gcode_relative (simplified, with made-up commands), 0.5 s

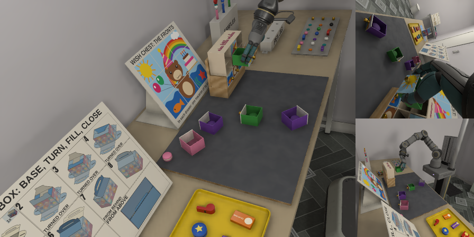R 541 28 166, 40 -5 -92, 12 99 0, 48, tips 12 6 104, 18 67 106, 4 67 106. Base. Camera 311 948 677, 41 -68 -61, -91 -38 -19

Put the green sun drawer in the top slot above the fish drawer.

G91 G1 X14.2 Y-1.8 Z1.4 A0.0 B0.0 C0.0 S33.1
M100 (middle) -1.1 1.0 -0.2
